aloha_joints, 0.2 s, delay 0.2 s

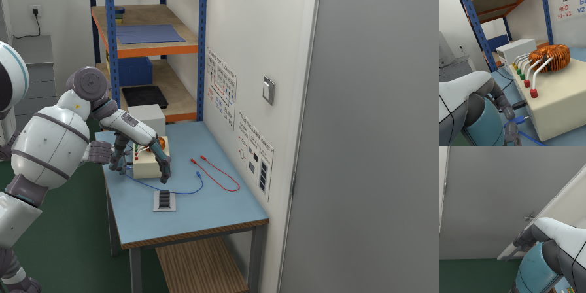R joints 79 32 -41 116 48 -113 53, 656 -111 1304, 0 0 -100, 100 0 0, 119, tips 21 -14 152, 30 130 154, 6 130 154. L joints -19 24 13 127 -26 -106 110, 289 573 840, 17 32 -93, 40 -89 -23, 0, tips 24 -43 134, 27 -69 137, 9 -56 78. Torso joints 554. Base. Camera 1094 -1122 1974, -19 86 -48, 97 24 4
[-0.324, 0.418, 0.224, 2.218, -0.460, -1.848, 1.916, 0.00, 0.024, -0.043, 0.134, 0.027, -0.069, 0.137, 0.009, -0.056, 0.078, 1.373, 0.561, -0.715, 2.016, 0.843, -1.979, 0.922, 1.00, 0.021, -0.014, 0.152, 0.030, 0.130, 0.154, 0.006, 0.130, 0.154, 0.554, 0.000, 0.000, 0.000]

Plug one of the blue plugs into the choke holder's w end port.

[-0.312, 0.421, 0.224, 2.208, -0.458, -1.848, 1.911, 0.00, 0.025, -0.053, 0.129, 0.029, -0.058, 0.131, 0.009, -0.055, 0.078, 1.372, 0.560, -0.716, 2.014, 0.842, -1.977, 0.921, 1.00, 0.021, -0.013, 0.152, 0.030, 0.130, 0.154, 0.006, 0.130, 0.155, 0.554, 0.000, 0.000, 0.000]
